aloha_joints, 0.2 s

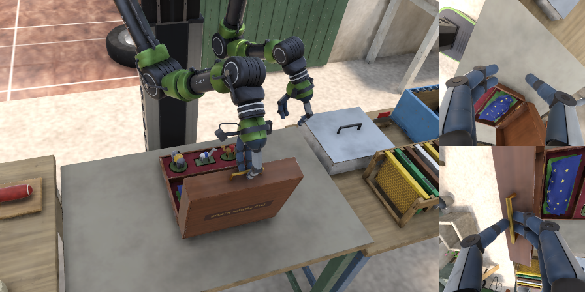R joints -26 35 93 -20 -81 -159, 677 13 324, 17 0 -99, -99 1 -17, 5, tips 0 -13 145, 12 9 147, -12 9 147. L joints 14 -17 137 -10 -79 -165, 389 315 189, 5 0 -100, 87 50 4, 44, tips 0 31 145, 12 -30 146, -12 -30 146. Torso joints 716. Base. Camera 1184 -293 985, -65 28 -71, 32 94 9
[0.246, -0.295, 2.399, -0.167, -1.378, -2.887, 0.35, 0.000, 0.031, 0.145, 0.012, -0.030, 0.146, -0.012, -0.030, 0.146, -0.448, 0.610, 1.622, -0.344, -1.421, -2.783, 0.04, 0.000, -0.013, 0.145, 0.012, 0.009, 0.147, -0.012, 0.009, 0.147, 0.716, 0.000, 0.000, 0.000]

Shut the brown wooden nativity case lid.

[0.246, -0.295, 2.399, -0.167, -1.378, -2.887, 0.35, 0.000, 0.031, 0.145, 0.012, -0.030, 0.146, -0.012, -0.030, 0.146, -0.447, 0.611, 1.622, -0.344, -1.420, -2.783, 0.00, 0.000, 0.001, 0.139, 0.012, -0.001, 0.142, -0.012, 0.001, 0.142, 0.716, 0.000, 0.000, 0.000]
